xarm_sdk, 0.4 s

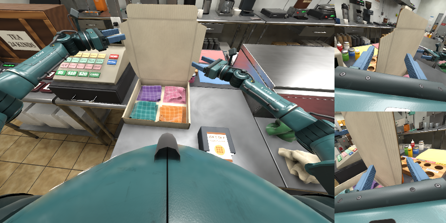R 658 -163 206, 71 70 -1, 70 -71 0, 74. L 693 219 315, 56 -83 0, -83 -56 -1, 72. Base. Head 0 52. Camera 104 0 498, 62 0 -79, 0 -100 0
right.set_servo_cartesian([658.5, -163.0, 205.5, -160.8, -89.6, 25.2])
right.set_gripper_position(572)
left.set_servo_cartesian([693.2, 219.1, 315.0, -80.2, -89.4, -155.5])
left.set_gripper_position(558)
base.move(0.0, 0.0, 0.0)
head.move(0.0, 52.0)

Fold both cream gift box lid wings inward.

right.set_servo_cartesian([677.1, -144.8, 204.5, -166.1, -89.5, 30.5])
left.set_servo_cartesian([707.9, 197.6, 314.5, -83.9, -89.3, -151.7])
base.move(-0.3, 0.0, 0.0)
head.move(-0.1, 51.9)
